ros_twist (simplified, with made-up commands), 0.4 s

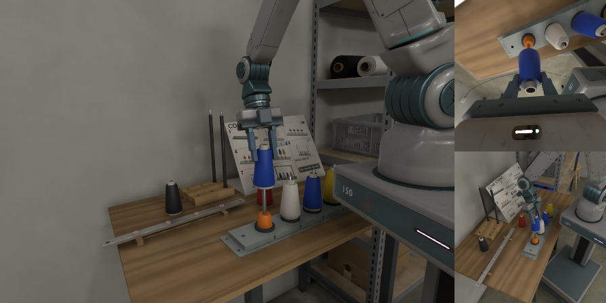R 326 -190 226, -2 29 -96, -100 -6 0, 43. Base. Camera 534 409 392, -18 -96 -23, -98 20 -5

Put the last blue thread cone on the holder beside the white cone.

twist: {linear: {x: -0.001, y: 0.001, z: -0.154}, angular: {x: 0.00, y: 0.00, z: 0.00}}
gripper: {position: 0.033}
cmd_vel: {linear: {x: 0.000, y: 0.000}, angular: {z: 0.000}}
